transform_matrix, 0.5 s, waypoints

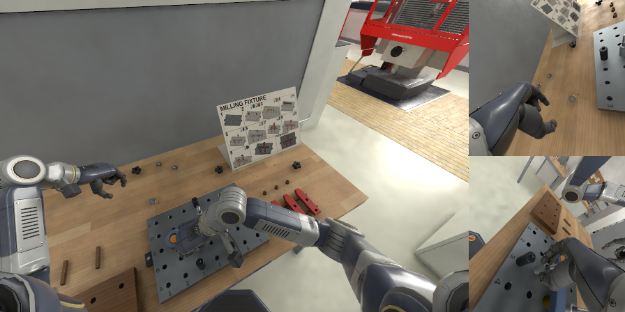R 277 122 911, 13 8 -99, -37 93 3, 16, tips 15 30 124, 24 61 125, 5 61 125, -10 43 56, -22 42 51. L 436 398 988, 0 0 -100, -90 44 0, 20, tips 15 -22 124, 15 -71 126, 6 -43 74, -10 -40 66, -21 -39 59. Base. Head 0 46. Camera 114 2 1481, 70 0 -72, 0 -100 0
right matrix: -0.919 -0.374 0.127 0.277 -0.367 0.927 0.081 0.122 -0.148 0.027 -0.989 0.911; gripper: 0.016; thumb: 0.015 0.030 0.124; index: 0.024 0.061 0.125; middle: 0.005 0.061 0.125; ring: -0.010 0.043 0.056; little: -0.022 0.042 0.051
left matrix: -0.439 -0.899 -0.002 0.436 -0.899 0.439 -0.005 0.398 0.005 0.000 -1.000 0.988; gripper: 0.020; thumb: 0.015 -0.022 0.124; index: 0.015 -0.071 0.126; middle: 0.006 -0.043 0.074; ring: -0.010 -0.040 0.066; little: -0.021 -0.039 0.059
base: 0.000 0.000 0.000
head: -0.003 0.798

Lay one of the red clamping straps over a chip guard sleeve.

right matrix: -0.915 -0.383 0.126 0.282 -0.376 0.923 0.081 0.110 -0.147 0.026 -0.989 0.975; gripper: 0.032; thumb: 0.015 0.022 0.124; index: 0.023 0.070 0.125; middle: 0.006 0.070 0.125; ring: -0.010 0.040 0.062; little: -0.022 0.040 0.058
left matrix: -0.439 -0.899 -0.002 0.436 -0.899 0.439 -0.004 0.398 0.004 0.000 -1.000 0.988; little: -0.022 -0.039 0.059
